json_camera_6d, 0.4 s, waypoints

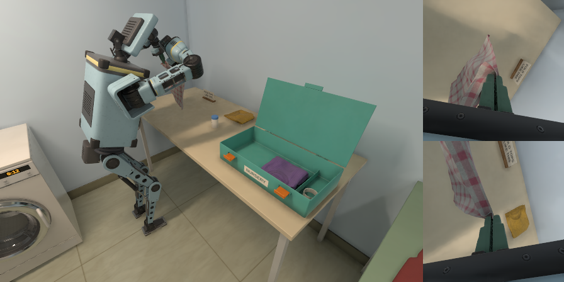R -198 -491 1422, 35 47 81, 71 -69 9, 2. L -368 -615 1611, 25 66 71, 59 -68 43, 2. Base. Camera 1547, -2 -84 -55
{"right": {"position": [-0.198, -0.491, 1.422], "rotation": [-0.606, -0.549, 0.576, 0.715, -0.694, 0.089], "gripper": 0.002}, "left": {"position": [-0.368, -0.615, 1.611], "rotation": [-0.769, -0.312, 0.558, 0.590, -0.683, 0.431], "gripper": 0.002}, "base": [0.000, 0.000, 0.000]}

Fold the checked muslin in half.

{"right": {"position": [-0.175, -0.511, 1.473], "rotation": [-0.610, -0.529, 0.589, 0.702, -0.707, 0.092], "gripper": 0.000}, "left": {"position": [-0.347, -0.638, 1.664], "rotation": [-0.865, -0.219, 0.452, 0.474, -0.651, 0.592], "gripper": 0.000}, "base": [0.000, 0.000, 0.000]}
